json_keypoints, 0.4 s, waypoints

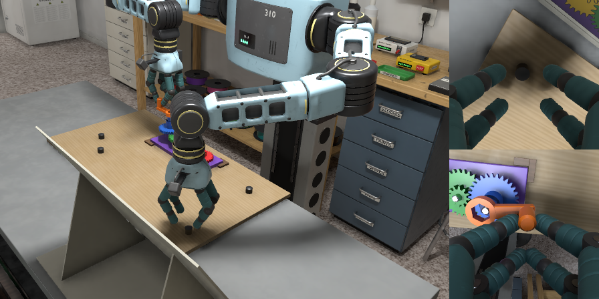R 347 -114 129, 0 0 -100, 11 -99 0, 9, tips 19 -10 131, 19 15 131, -19 7 131, -19 -4 131. L 559 243 52, 0 0 -100, 54 -84 0, 31, tips 18 24 131, 19 -24 131, -19 -23 131, -19 24 132. Base. Camera 1020 806 608, -61 -62 -49, -73 68 4
{"right": {"points": [346.9, -113.4, 248.8, 345.5, -99.2, 128.8, 348.6, -128.1, 128.9], "thumb": [18.5, -9.8, 130.5], "index": [18.6, 15.5, 130.5], "middle": [-18.6, 7.4, 130.7], "ring": [-18.6, -3.9, 130.7]}, "left": {"points": [559.7, 243.2, 172.3, 573.0, 221.6, 52.2, 545.5, 264.9, 52.3], "thumb": [18.5, 24.0, 130.9], "index": [18.6, -23.5, 130.7], "middle": [-18.6, -23.3, 130.7], "ring": [-18.6, 23.9, 131.6]}, "base": [0.0, 0.0, 0.000]}

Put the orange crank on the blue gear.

{"right": {"points": [344.9, -115.7, 247.4, 345.1, -106.2, 127.4, 346.9, -126.1, 127.5], "thumb": [18.5, -3.3, 127.8], "index": [18.6, 4.6, 126.6], "middle": [-18.6, -3.3, 126.0], "ring": [-18.6, 6.9, 124.9]}, "left": {"points": [559.6, 243.4, 172.3, 573.0, 221.6, 52.2, 545.3, 265.3, 52.4], "thumb": [18.4, 24.1, 130.8], "index": [18.6, -24.4, 130.8], "middle": [-18.6, -24.2, 130.8], "ring": [-18.6, 23.8, 131.7]}, "base": [0.1, 0.0, 0.000]}
